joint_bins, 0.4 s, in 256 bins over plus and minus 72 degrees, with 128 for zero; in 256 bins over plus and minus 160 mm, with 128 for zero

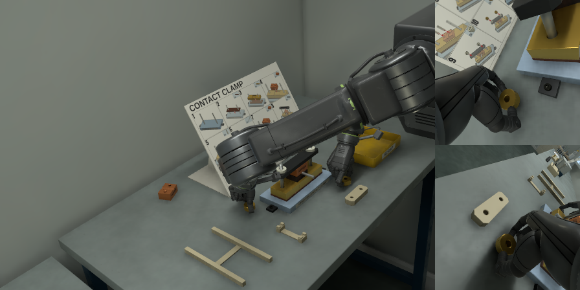R joints 53 44 -100 99 79 -35 -44, 362 -103 7, 1 -9 -100, -8 99 -9, 16, tips 14 19 91, 14 58 92, 5 37 53, -9 36 47, -18 35 42. L joints 61 40 -104 83 47 -27 33, 514 158 8, -7 5 -100, -81 58 9, 16, tips 14 -19 91, 15 -59 92, 5 -38 53, -8 -36 47, -18 -35 43. Torso joints 873. Base. Camera -259 972 832, 64 -60 -48, -72 -68 -11

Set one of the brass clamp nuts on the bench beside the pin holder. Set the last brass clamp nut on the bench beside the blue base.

128 128 128 128 128 128 128 66 128 123 128 128 133 129 128 128 128 128 127 128 128 128 128 128 128 128 128 128 128 128 67 128 133 128 127 123 129 128 128 128 128 128 128 128 128 128 128 128 128 128
